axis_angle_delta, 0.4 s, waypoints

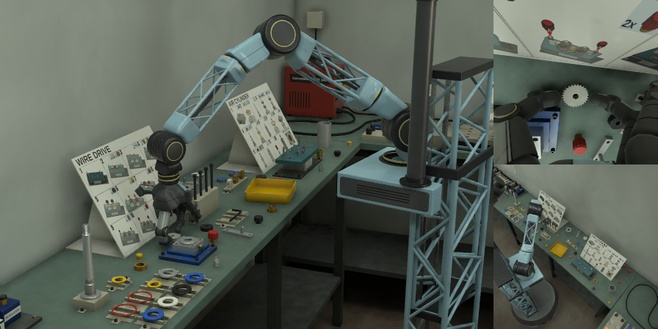R 502 604 7, 4 -10 -99, 31 -95 11, 48, tips 0 -37 157, 30 125 156, 0 34 161, -30 125 157. Base. Camera -811 2098 809, 55 -78 -28, -82 -57 -1

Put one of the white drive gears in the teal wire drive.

position: 0.1 -0.2 -0.4; rotation: -0.81 0.14 -0.57 0.9; gripper: 3.5; thumb: 0.0 0.6 0.0; index: 0.0 0.0 0.0; middle: 0.0 -0.8 0.0; ring: 0.0 0.0 0.0
base: 0.0 0.0 0.0
